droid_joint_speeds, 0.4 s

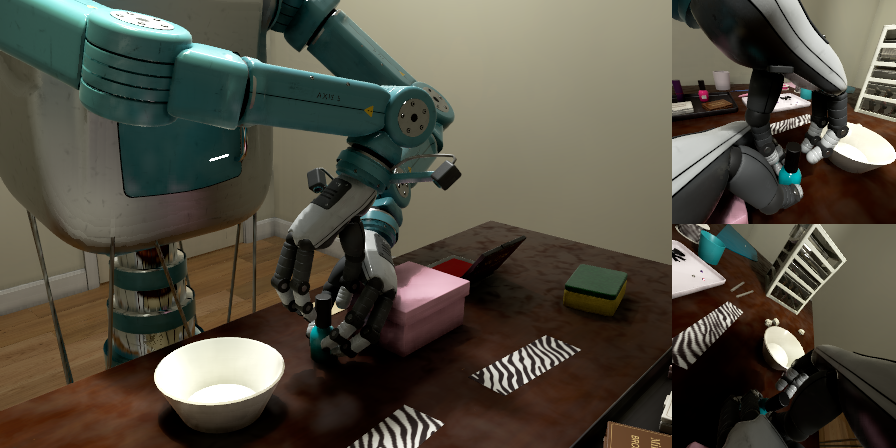R joints 85 -4 -97 66 74 -116 173, 473 -45 69, 0 0 -100, -19 -98 0, 31, tips 15 24 124, 21 70 125, 4 69 125. L joints 54 30 -79 99 28 -29 84, 472 -42 28, -15 -69 -70, -98 21 0, 22, tips 15 -28 124, 21 -65 126, 4 -66 125. Torso joints 255. Camera 932 -492 367, -67 68 -31, 71 70 1

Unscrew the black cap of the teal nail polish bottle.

[0.00, 0.00, 0.00, 0.00, 0.00, 0.00, 0.00, 0.79, 0.001, 0.023, -0.002, 0.000, -0.019, -0.002, 0.000, -0.009, 0.000, 0.00, 0.00, 0.00, 0.00, 0.00, 0.00, 0.00, 0.92, 0.000, 0.000, 0.000, 0.000, 0.000, 0.000, 0.000, 0.000, 0.000, 0.000]
